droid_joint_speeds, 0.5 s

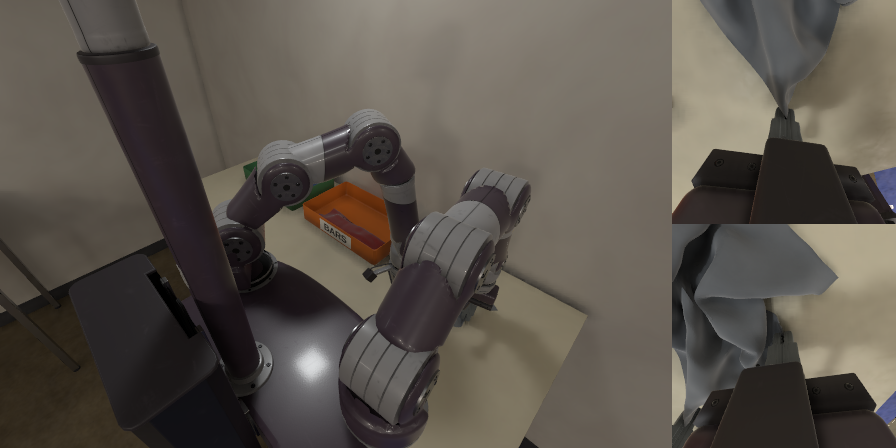R joints -5 49 29 77 0 25 -9, 490 -153 13, 0 0 -100, 23 -97 0, 3. L joints -33 43 19 104 -1 14 -7, 366 -7 47, 0 1 -100, -65 -76 0, 2. Torso joints 801. Base. Camera -124 -299 760, 53 57 -62, 72 -69 -3

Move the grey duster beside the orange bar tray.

[0.04, -0.16, 0.02, 0.12, 0.00, 0.01, -0.04, 0.94, 0.00, 0.00, 0.00, 0.01, 0.00, -0.01, 0.00, 1.00, 0.000, 0.000, 0.000, 0.000]
